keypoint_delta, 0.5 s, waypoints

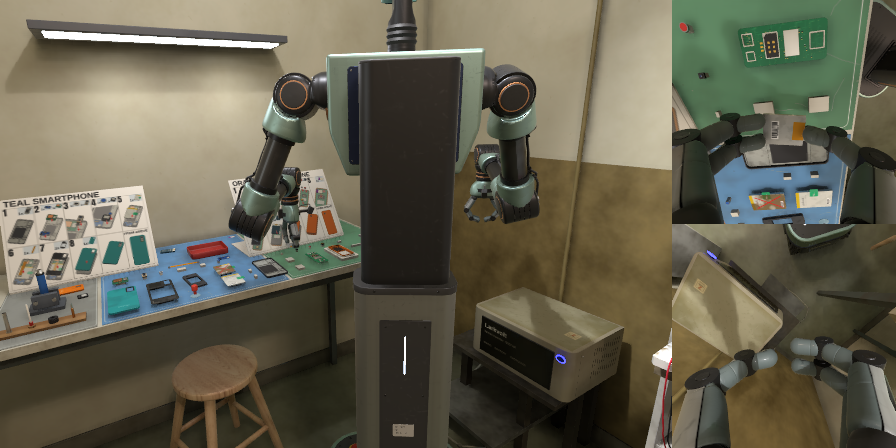R 499 394 1363, 0 100 0, -96 -1 27, 13, tips 0 -15 130, 12 14 130, -12 15 131. L -163 443 1307, 0 100 1, 35 1 -94, 36, tips 0 27 130, 12 -26 130, -12 -26 130. Base. Camera 511, -1 27 96, 100 3 0

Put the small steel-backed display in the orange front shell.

R497501504506500498497500500t500500500i500500500m500500500 L498502503495500515505501487t500497499i500503499m500503499 B483492473
